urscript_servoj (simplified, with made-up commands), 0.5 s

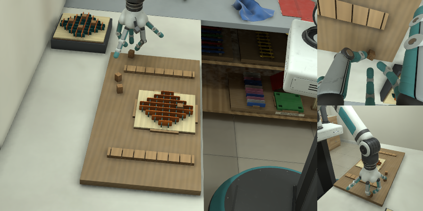R joints 7 56 74 0 50 24, 706 -84 80, 0 0 -100, 86 -52 0, 33, tips 0 -24 147, 112 -36 130, 15 19 147, -14 20 147, -113 -37 129. Torso joints 710. Camera 292 1443 1068, 15 -77 -63, -97 -25 7
servoj([0.1303, 0.9758, 1.2918, -0.0003, 0.8723, 0.4125])
rq_move(202)
set_thumb([0.000, -0.024, 0.147])
set_index([0.112, -0.036, 0.130])
set_middle([0.015, 0.019, 0.147])
set_ring([-0.014, 0.020, 0.147])
set_little([-0.113, -0.037, 0.129])
set_torso([0.710])

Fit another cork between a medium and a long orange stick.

servoj([0.1300, 1.0242, 1.2761, -0.0012, 0.8396, 0.4207])
set_index([0.114, -0.037, 0.128])
set_little([-0.112, -0.036, 0.130])
